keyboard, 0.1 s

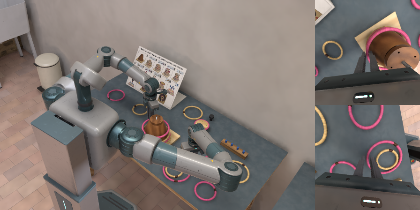R 237 1364 1045, 0 100 0, -97 0 -26, 21. L 7 1309 1334, 0 100 0, 43 0 -90, 14. Base. Camera 1410, 3 67 74, 100 -4 0

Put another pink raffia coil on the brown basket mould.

R> f7 L> z12
